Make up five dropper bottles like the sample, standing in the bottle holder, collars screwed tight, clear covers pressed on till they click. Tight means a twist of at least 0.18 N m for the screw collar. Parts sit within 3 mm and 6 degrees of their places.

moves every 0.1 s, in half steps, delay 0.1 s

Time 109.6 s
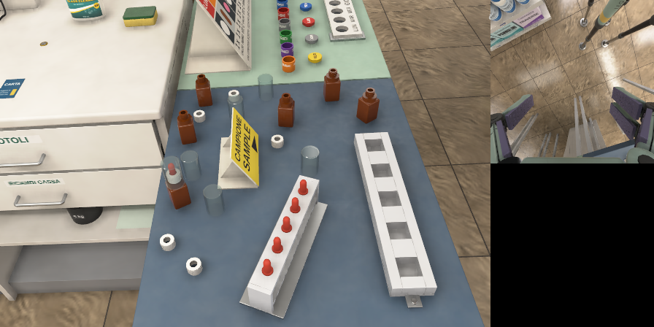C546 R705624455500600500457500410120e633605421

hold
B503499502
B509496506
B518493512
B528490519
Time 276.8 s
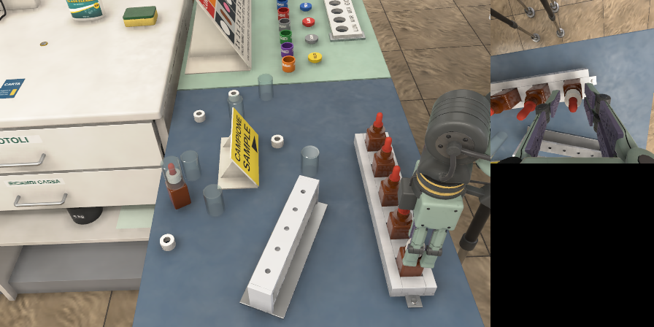C546 R557654351500600500483500402042e639619322

R499438503500474500500
R486446503500468500500
R470462503500466500500e478450513
R458482505500464500500e470454511
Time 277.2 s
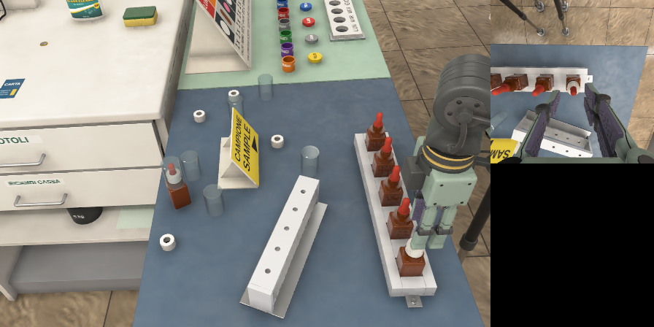C546 R556641351499600500503500400042e637610324

R453494508500462500500e461464506
R449498509500464500500e451482500
R447498510500464500500e445496496
R447500510500464500500e448494499
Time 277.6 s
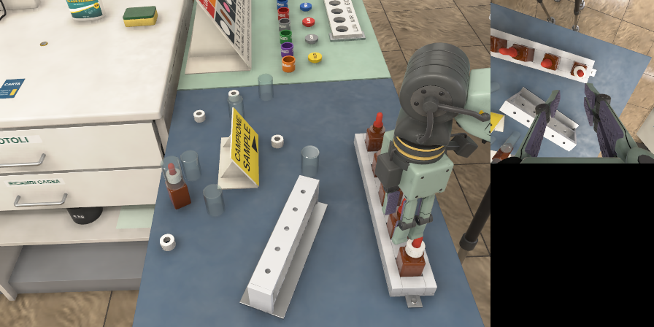C546 R546638352500600500530500405042e628602325

R449502509501464502500e451494500
R449502509499462503500e450502498
R451502509498464501500e451506500
R453504508500464500500e450506502
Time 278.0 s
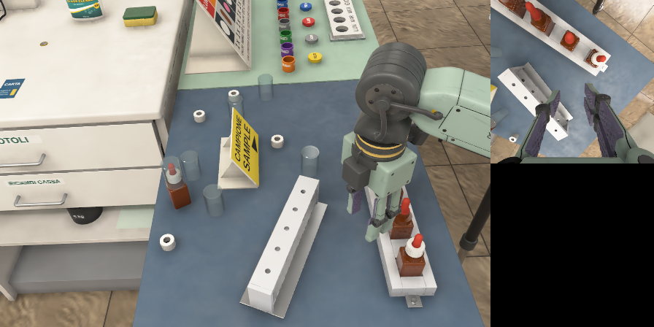C546 R535638355500600500556500417042e616601325

R453502508501464502500e454500502
R451502509499464503500e453500505
R452500510498464501500
R453502512500464500500
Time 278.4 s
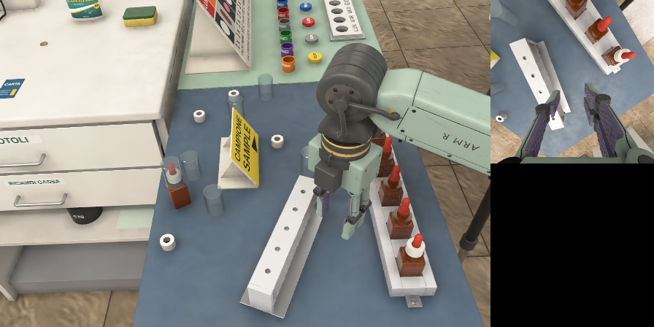C546 R524639356500600500576500435042e605602326

R451502513501464502500
R453504509501464502500e459496511
R453502509498462501500e453512508
R453502509498464501500e452512510
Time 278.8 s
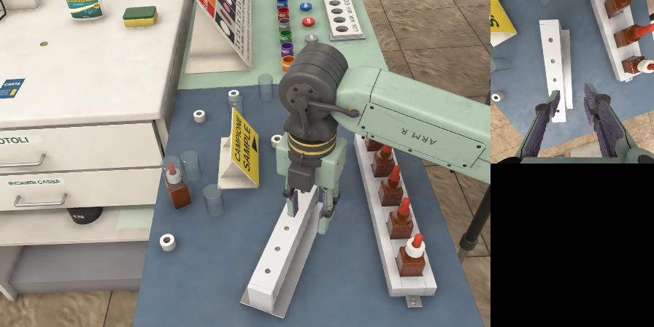C546 R513639359500600500591500459042e596599329

R450502511501464502500
R452500510501464502500
R452500510498464501500
R450502511498464501500
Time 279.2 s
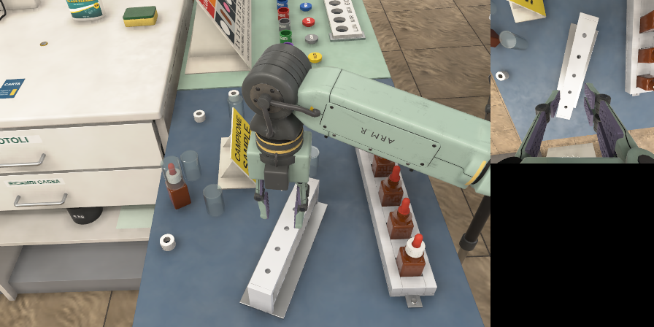C546 R503640361500600500599500486042e586600332

R448502512498464501500
R448502512501462502500
R451504513501464502500
R450506511498464501500
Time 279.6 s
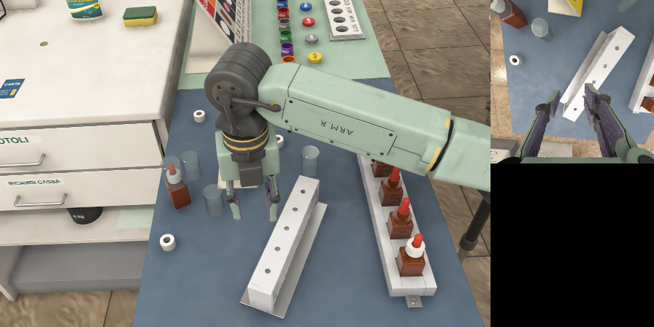C546 R491640363500600500599500514042e576599338

R450508511498464501500
R448510512501464502500
R446510513501462502500
R447514515498464501500
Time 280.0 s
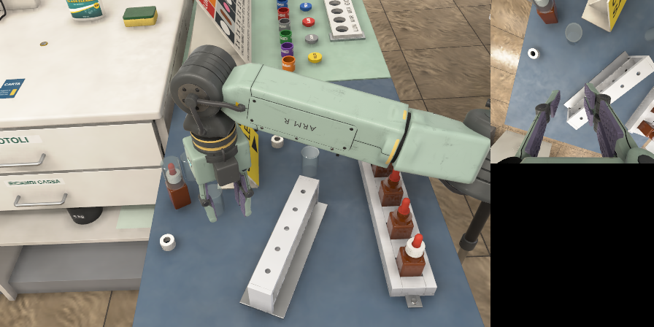C546 R480642366500600500591500540042e566599345

R447518515498464501500
R448520512499464503500
R447520510499464503500
R445520511500464500500
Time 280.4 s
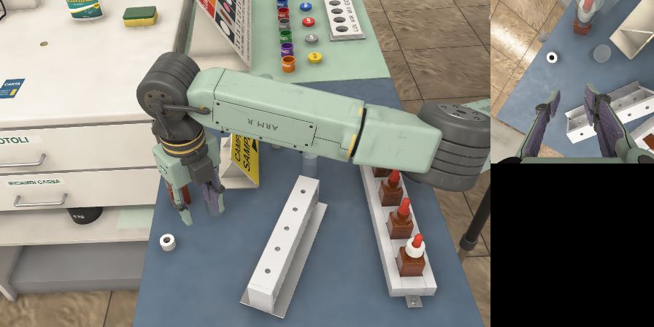C546 R469645368500600500577500564042e556602353

R442520513500464500500
R442520513499464503500
R442522513499464503500
R456536510498468501500
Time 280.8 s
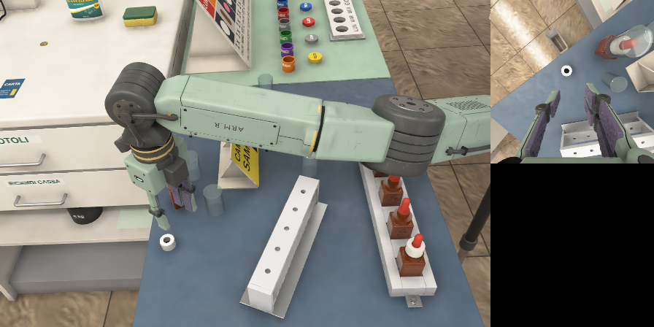C546 R456650371501600500556500583042e544607365

R474548506498472501500
R489548501498480501500
R496538497499486503500
R499520498
